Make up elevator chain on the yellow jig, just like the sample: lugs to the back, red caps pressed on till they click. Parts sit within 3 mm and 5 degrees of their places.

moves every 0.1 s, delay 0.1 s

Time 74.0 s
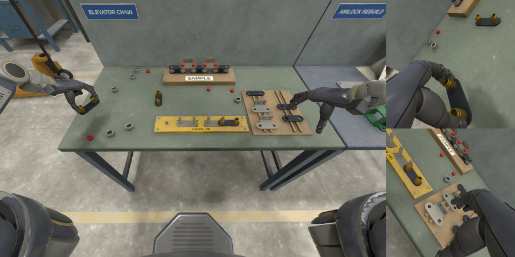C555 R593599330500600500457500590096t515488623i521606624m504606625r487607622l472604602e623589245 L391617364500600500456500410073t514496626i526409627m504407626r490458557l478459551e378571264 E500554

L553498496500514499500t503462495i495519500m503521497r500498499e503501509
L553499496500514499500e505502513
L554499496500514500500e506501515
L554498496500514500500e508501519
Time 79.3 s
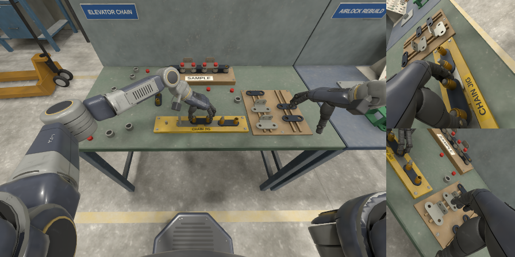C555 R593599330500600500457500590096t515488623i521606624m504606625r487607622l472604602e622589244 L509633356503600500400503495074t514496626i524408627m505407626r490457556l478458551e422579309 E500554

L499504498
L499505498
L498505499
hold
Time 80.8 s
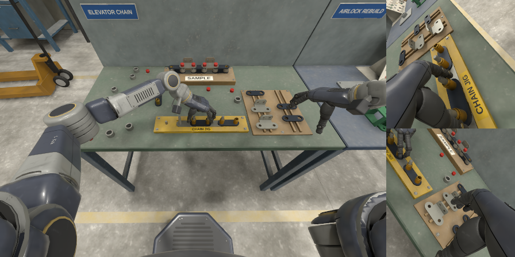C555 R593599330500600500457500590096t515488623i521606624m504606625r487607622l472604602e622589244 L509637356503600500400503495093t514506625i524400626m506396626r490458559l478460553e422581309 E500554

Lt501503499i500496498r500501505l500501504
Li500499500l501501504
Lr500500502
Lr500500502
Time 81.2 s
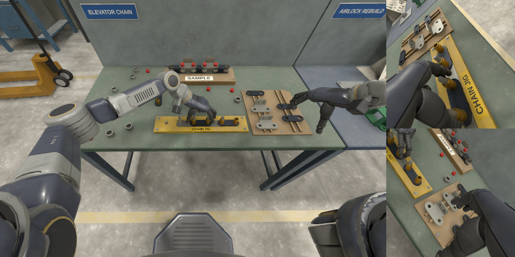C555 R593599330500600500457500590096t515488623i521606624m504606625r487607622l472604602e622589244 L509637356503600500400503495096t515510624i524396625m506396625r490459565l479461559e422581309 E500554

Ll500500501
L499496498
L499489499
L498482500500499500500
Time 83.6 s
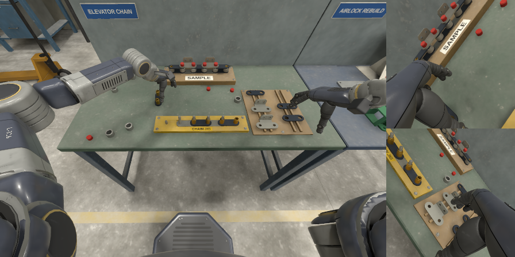C555 R593599330500600500457500590096t515488623i521606624m504606625r487607622l472604602e623589244 L471621387501600501463501407096t515510624i524397625m506396625r490459566l479461559e407562304 E500554

L479500515500482501500e507492505
Re500501502 L479501515500483500500e508496505
L479503516500483500500
L480505515500483500500
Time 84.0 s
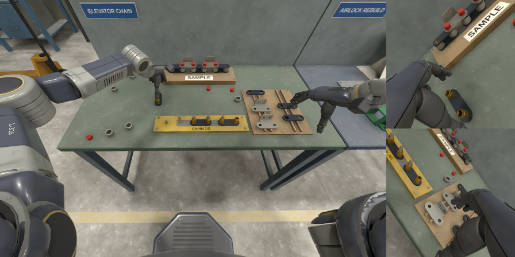C555 R593598330500600500457500590096t515488623i521606624m504606625r487607622l472604602e623589245 L461622394500600500489500401096t515510624i524397625m506396625r490459566l479461559e409560306 E500554

L483508511500486500500
L487509508500490501500
L492510504500494501500
L496508502501497500500
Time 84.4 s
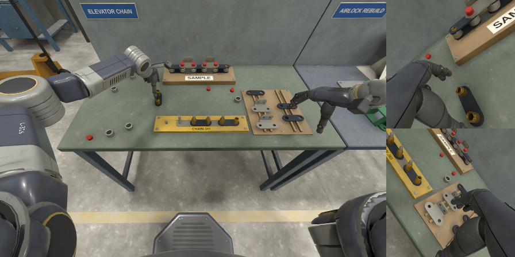C555 R593599330500600500457500590096t515488623i521606624m504606625r487607622l472604602e623589245 L455626399500600500508500400096t515510624i524397625m506396625r490459566l479461559e413561308 E500554

L498504500
hold
L500499498500500500500
L500499499
hold
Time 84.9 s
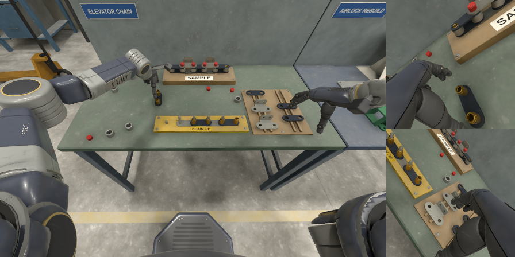C555 R593599330500600500457500590096t515488623i521606624m504606625r487607622l472604602e623589245 L455627400500600500510500401096t515510624i524397625m506396625r490459566l479461559e413562308 E500554

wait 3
L499500498
hold
hold
L499499499
hold
L499500499
L499506499
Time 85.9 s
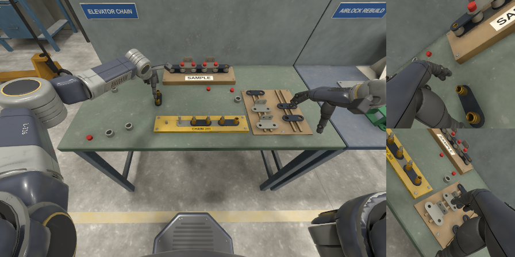C555 R593599330500600500457500590096t515488623i521606624m504606625r487607622l472604602e623589245 L454628400500600500510500401096t515510624i524397625m506396625r490459566l479461559e413563308 E500554

L500514498
L500521498500499500500e505508501
L500524499
L499520499500500500500
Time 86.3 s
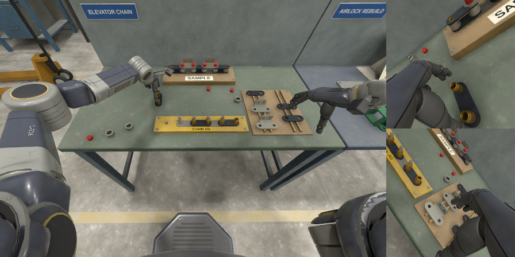C555 R593599330500600500457500590096t515488623i521606624m504606625r487607622l472604602e622590244 L454635400500600500511500401096t515510624i524397625m506396625r490459566l479461559e414566308 E500554

L499514498
L499506499
hold
hold
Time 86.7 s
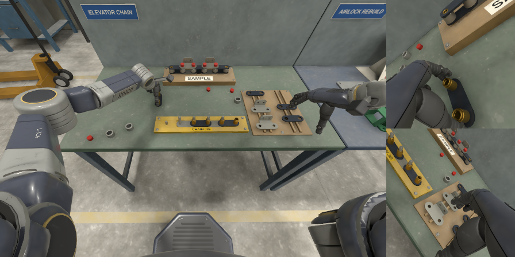C555 R593600330500600500457500590096t515488623i521606624m504606625r487607622l472604602e622590244 L454641400500600500511500401096t515510624i524397625m506396625r490459566l479461559e415569308 E500554

Lt500493501i500504500m500505500
Lt500492501i500512500m500513500
Li500511500
Lt499495500i500504500m500505500
Lt499499500
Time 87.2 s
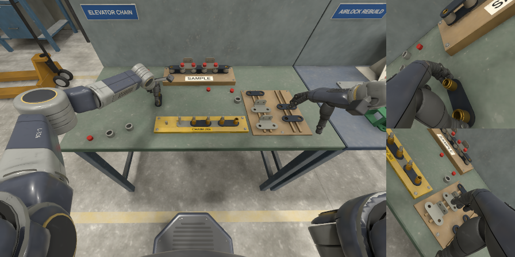C555 R593600330500600500457500590096t515488623i521606624m504606625r487607622l472604602e622590244 L454641400500600500511500401081t516503624i524407625m506408625r490459566l479461559e415569308 E500554

Lt500483502i499507501m500507500r500500498l500499499
Lt502468500i499517501m500516499r500500497l501500497
Lt503457496i498522500m500521497
L499498499t503457495i498523499m500521497r500500497l501499497
L500493499r500500497l501499497
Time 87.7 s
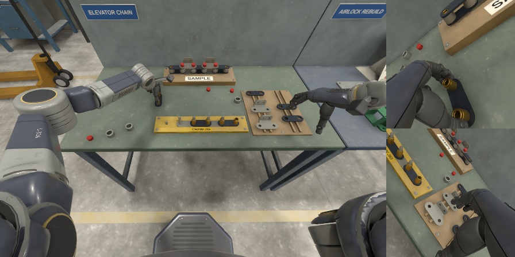C555 R593600330500600500457500590096t515488623i521606624m504606625r487607622l472604602e622590244 L454641400500600500511500401075t515499625i525408626m505409625r490459564l479461557e415569308 E500554

L500485498500499500500t502461495
L501475495500496500500t502464496i496519499m502518497r500500497l500500498
L503469492500493500500t501467497i496518500m503517498l500500498e499480502
L506470488500490500500t501469498i496516500m503516498r500499497l500500498
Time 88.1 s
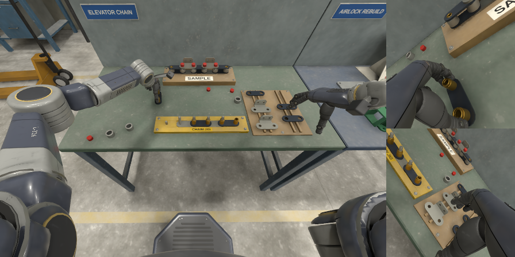C555 R593599330500600500457500590096t515488623i521606624m504606625r487607622l472604602e622590244 L455633398500600500515500401073t516497625i526409626m504410625r490459560l479460554e414564308 E500554

L507475485500487500500t501471498m503515498r500499497l500499498
L509480483500484500500t501472498i496515499m503514498
L510485481500482500500r499499498
L511489480500481500500t500473499i496515500l500499499
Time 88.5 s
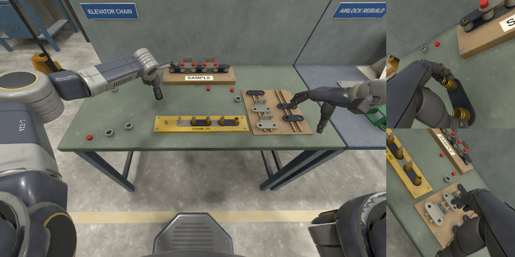C555 R593599330500600500457500590096t515488623i521606624m504606625r487607622l472604602e623589244 L458624393500600500532500405074t516498625i526409626m504410625r490459557l479459552e415558309 E500554

L511492480500481500500t500475499i496514500m502513498r499499499e514491506
L511494479499481500500t500477500i496512501m502511499r500499499
L510496479499481500500t500479500i496512500
L510497480500481500500t500480500m503511499
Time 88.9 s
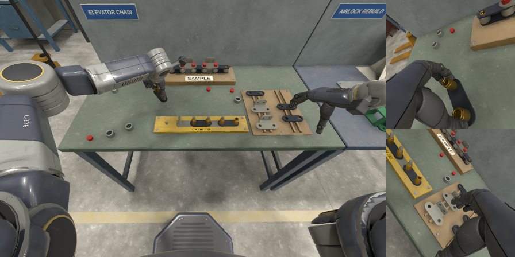C555 R593599330500600500457500590096t515488623i521606624m504606625r487607622l472604602e622589244 L463621385500600500558500419074t516498625i525409626m505410625r490458556l478458551e419555311 E500554

L510498480500481500500t501477500
L511499480499481500500t501476499e519500506
L510499480499481500500
L510498480500481500500t500477500
